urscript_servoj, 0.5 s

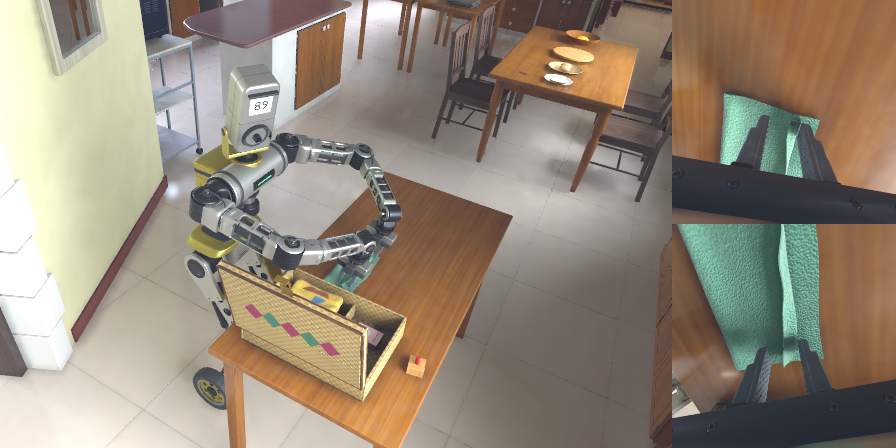R joints 77 -1 -95 62 -87 86 -27, 428 50 29, -24 0 -97, 97 0 -24, 32. L joints 76 46 -94 87 -90 86 131, 434 251 29, -24 0 -97, 97 0 -24, 33. Torso joints 385. Base. Camera 967 -1192 1287, -35 72 -60, 87 49 8
servoj([1.3365, -0.0216, -1.6620, 1.0806, -1.5244, 1.4956, -0.4684]) # right
rq_move(182) # right
servoj([1.3296, 0.8025, -1.6371, 1.5138, -1.5686, 1.5087, 2.2782]) # left
rq_move(180) # left
set_torso([0.385])
set_base([0.000, 0.000, 0.0000])

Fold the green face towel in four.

servoj([1.3816, 0.0386, -1.7265, 1.2683, -1.7116, 1.3556, -0.3091]) # right
servoj([1.3196, 0.8866, -1.6347, 1.6766, -1.7695, 1.3288, 2.3863]) # left
